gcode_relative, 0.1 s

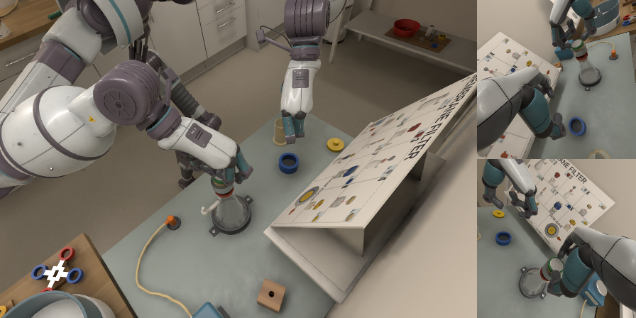R 621 -421 1047, 0 0 -100, 99 14 0, 20, tips 25 30 133, 25 85 136, 8 56 81. L 692 -211 1024, 0 0 -100, -42 91 0, 25, tips 24 -27 133, 25 -90 135, 9 -55 93. Camera 848 -641 1525, -37 47 -80, 86 51 -9

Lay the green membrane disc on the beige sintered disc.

T1 G91 G1 X-0.6 Y0.0 Z-1.1 A1.1 B-0.1 C0.0 S5.4
T2 G91 G1 X0.0 Y0.0 Z0.0 A0.0 B0.0 C0.0 S25.2
